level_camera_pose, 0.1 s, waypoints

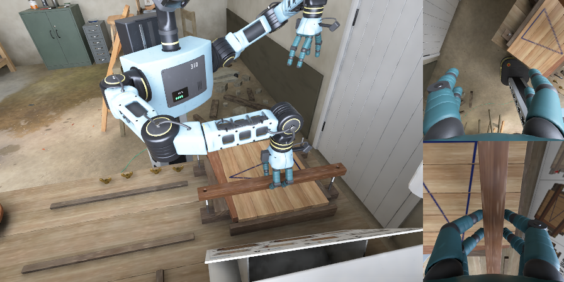R 164 545 483, 0 100 0, 17 0 -98, 25, tips 19 -21 130, 19 21 131, -19 20 131, -19 -21 130. L 318 304 845, 0 100 0, -71 0 -70, 112, tips 19 66 131, 19 -66 131, -19 -66 131, -19 66 131. Base. Camera 676, -4 62 78, 100 6 0
R541636371500600500517500402025t500500500i500500500m500500500r500500500 L580576461500600500429500430112t500500500i500500500m500500500r500500500 B500500500

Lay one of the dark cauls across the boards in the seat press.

R541638370499600500518500402011t499525488i500462477m500463478r500538478 L579576461500600500429500430112 B501500501
